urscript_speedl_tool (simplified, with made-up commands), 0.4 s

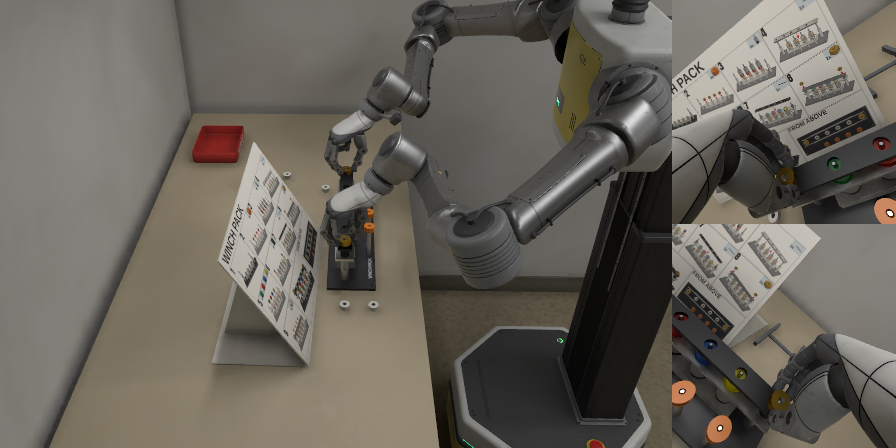R 25 866 1417, 1 100 0, -99 1 -16, 19, tips 16 33 134, 26 69 135, 7 68 135, -11 43 68. L 18 867 1129, 0 100 0, 99 0 16, 18, tips 16 -34 134, 26 -67 135, 7 -71 135, -11 -43 69. Base. Camera 988, 0 59 81, 100 0 0

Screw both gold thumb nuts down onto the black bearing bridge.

right: speedl(in_tool([0.003, -0.001, -0.001, 0.00, 0.00, 2.02]), a=5)
right: rq_move(249)
right: set_thumb([0.002, 0.022, -0.012])
right: set_index([-0.001, -0.010, -0.004])
right: set_middle([0.000, -0.012, -0.005])
right: set_ring([0.000, 0.003, -0.010])
left: speedl(in_tool([-0.003, 0.001, 0.002, -0.01, -0.01, 2.02]), a=5)
left: rq_move(250)
left: set_thumb([0.001, -0.023, -0.012])
left: set_index([-0.003, 0.012, -0.005])
left: set_middle([-0.002, 0.014, -0.007])
left: set_ring([0.000, -0.001, -0.011])
set_base([0.000, 0.000, 0.000])
